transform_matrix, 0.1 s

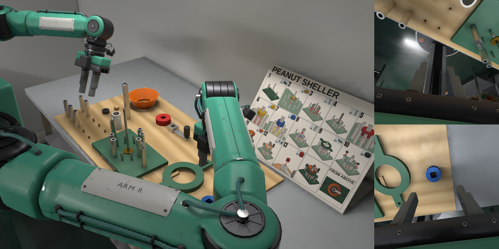R 483 -382 150, 0 0 -100, -17 -98 0, 70. L 481 147 187, -43 -7 -90, 15 -99 0, 33. Camera -71 -777 723, 63 55 -54, 66 -75 1
right matrix: 0.985 -0.175 -0.003 0.483 -0.175 -0.985 0.004 -0.382 -0.003 -0.003 -1.000 0.150; gripper: 0.070
left matrix: 0.891 0.147 -0.429 0.481 0.130 -0.989 -0.068 0.147 -0.435 0.005 -0.901 0.187; gripper: 0.033

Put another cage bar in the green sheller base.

right matrix: 0.985 -0.175 -0.003 0.483 -0.175 -0.985 0.003 -0.381 -0.003 -0.002 -1.000 0.150
left matrix: 0.891 0.146 -0.430 0.480 0.130 -0.989 -0.065 0.191 -0.435 0.002 -0.900 0.180; gripper: 0.035
